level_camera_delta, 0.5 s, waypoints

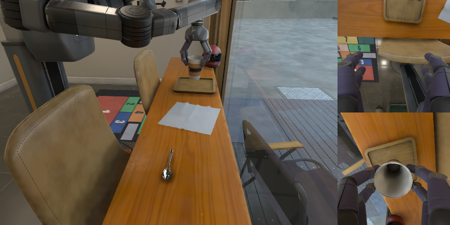R 133 294 1063, -1 100 -1, -92 0 39, 62, tips 22 -42 176, 22 40 176, -22 39 175, -22 -41 176. L -106 165 1164, 0 100 0, -11 0 -99, 151, tips 22 88 176, 22 -88 176, -22 -88 176, -22 88 176. Camera 436, -1 49 87, 100 2 0

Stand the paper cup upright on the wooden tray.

R502523522501500499485t500502500i500496499m500497500r500505499 L500500499
